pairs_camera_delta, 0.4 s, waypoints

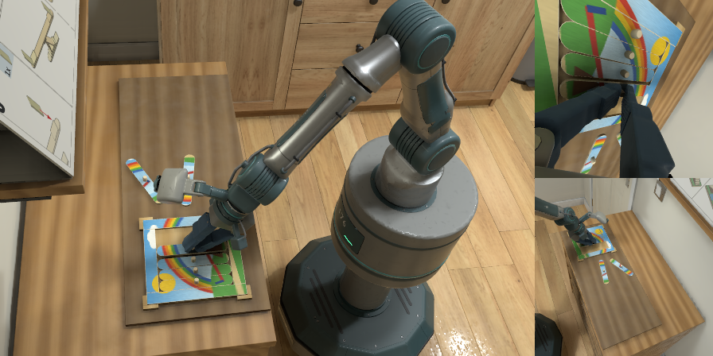R -161 139 1278, -61 55 57, -77 -27 -58, 7. Camera 1143, 10 -61 -78

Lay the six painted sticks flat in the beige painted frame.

position x=+0 y=+3 z=+1 grip=-1
